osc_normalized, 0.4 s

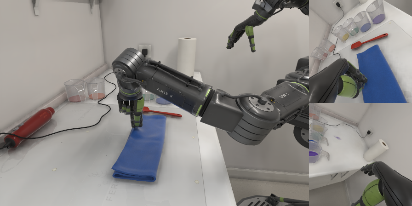R 355 62 1135, 0 0 -100, 100 0 0, 96, tips 15 -12 123, 21 106 124, 4 106 125, -13 107 122, -28 104 102. L 327 634 960, -8 5 -100, -86 51 10, 0, tips 15 -46 121, 26 -50 126, 4 -47 124, -10 -41 61, -22 -40 55. Camera -162 945 1281, 72 -56 -40, -61 -79 0

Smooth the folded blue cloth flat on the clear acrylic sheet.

[0.002, 0.001, -0.001, 0.000, 0.000, 0.000, -1.00, 0.000, 0.000, 0.000, 0.000, 0.000, 0.000, 0.000, 0.000, 0.000, 0.000, 0.000, 0.000, 0.000, 0.000, 0.000, 0.015, -0.017, -0.033, -0.013, 0.000, 0.022, 1.00, 0.005, -0.070, -0.014, -0.010, 0.043, -0.015, 0.001, 0.041, -0.018, 0.000, 0.000, 0.000, 0.000, 0.000, 0.000]
